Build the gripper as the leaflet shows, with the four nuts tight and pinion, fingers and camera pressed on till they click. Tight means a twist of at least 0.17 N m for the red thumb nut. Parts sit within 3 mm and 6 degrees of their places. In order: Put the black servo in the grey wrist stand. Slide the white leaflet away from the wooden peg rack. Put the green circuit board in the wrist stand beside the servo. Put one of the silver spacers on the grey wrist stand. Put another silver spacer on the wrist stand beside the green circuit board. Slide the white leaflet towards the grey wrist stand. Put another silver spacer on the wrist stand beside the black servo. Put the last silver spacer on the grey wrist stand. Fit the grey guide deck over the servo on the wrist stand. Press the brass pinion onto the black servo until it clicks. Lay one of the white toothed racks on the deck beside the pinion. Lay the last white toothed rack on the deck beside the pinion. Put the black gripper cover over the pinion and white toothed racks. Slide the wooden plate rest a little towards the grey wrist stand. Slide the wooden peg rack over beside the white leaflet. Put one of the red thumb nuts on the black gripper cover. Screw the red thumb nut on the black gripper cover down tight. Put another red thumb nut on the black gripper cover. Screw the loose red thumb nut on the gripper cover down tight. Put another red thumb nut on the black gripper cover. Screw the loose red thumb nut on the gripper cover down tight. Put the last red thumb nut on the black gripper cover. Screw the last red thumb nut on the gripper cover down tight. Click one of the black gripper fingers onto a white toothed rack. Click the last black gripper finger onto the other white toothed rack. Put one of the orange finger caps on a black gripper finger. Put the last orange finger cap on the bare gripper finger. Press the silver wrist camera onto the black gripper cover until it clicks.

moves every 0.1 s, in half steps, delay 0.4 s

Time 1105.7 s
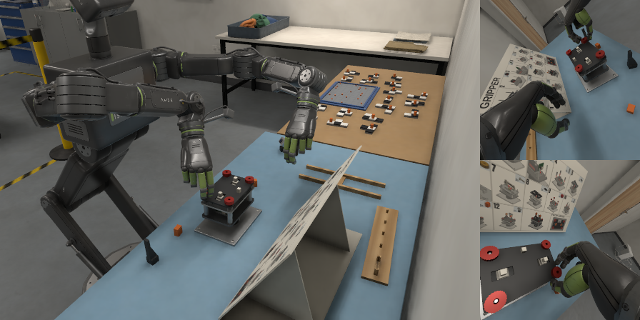C530 R471636441500600500541500409030t515524624i524569625m506569625r490540565l478540559e414560409 L533630475501600499538500593029t515475624i523431625m507430626r490460566l478461560e498584553

R496498499500402500500e422516463
R498498499501408498500e438500478
R500498500503422499500
R500498500502436501500
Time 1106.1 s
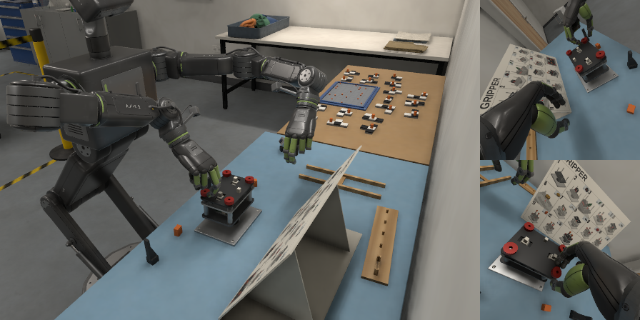C530 R470635441500600500593500463030t515524624i524569625m506569625r490540566l478540559e396562398 L533630474501600500538500593029t515475624i523431625m507430626r490460566l478461560e498584553

R501498498500442500500
R503496499501440498500e492534487
R500498500501438498500e499562483
R497500501500438500500e509574486
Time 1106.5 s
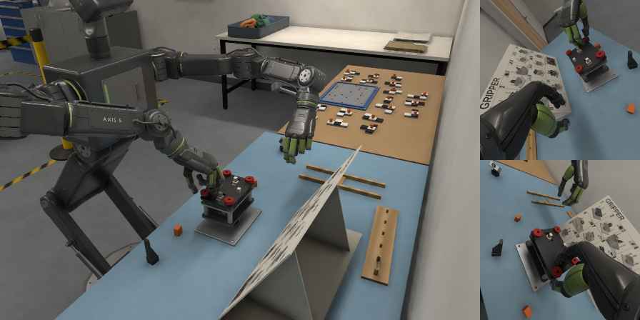C530 R470636441500600500597500523030t515524624i524569625m506569625r490540566l478540559e387563394 L533630474501600500538500593029t515475624i523431625m507430626r490460566l478461560e498584553

R499500502500430500500e521584492
R500500500500416500500e537584501
R498502499500414500500t500505500i500495500m500495500
R499506502500426500500
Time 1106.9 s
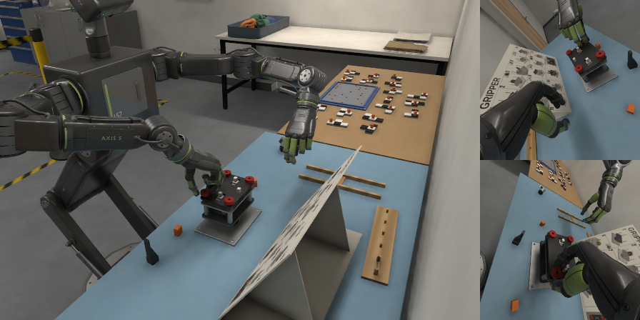C530 R470635440501600500577500563030t515524624i524569625m506569625r490540566l478540559e386573391 L533630474501600500538500593029t515475624i523431625m507430626r490460566l478461560e498584553

R501504504501450498500t500505500m500495500
R499502504501476498500t500505500i500495500m500495500
R497500501t500499500i500495500m500495500
Rm500498500
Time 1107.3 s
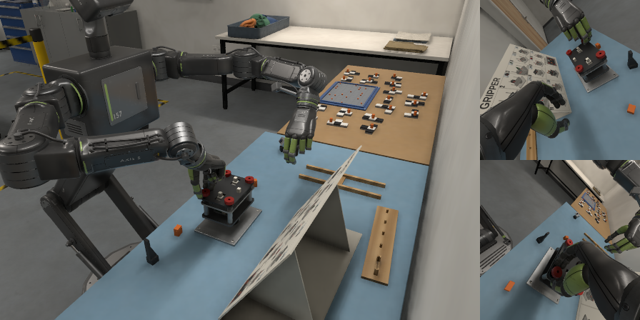C530 R470636440500600500528500596023t515528624i524566625m506566625r490540566l478540559e396586393 L533630474501600500538500593029t515475624i523431625m507430626r490460566l478461560e498584553

R498500499497512501500t500505499i499499500m500498499
R498500499497534501500t501512497i499498499m500497498r500501499l501500499e478488491 Le500502492
R498500499500556500500t501517495i499495498m500494497r500500497l501500497
R497498501501574498500t502516495i499494497m500493497e450474484
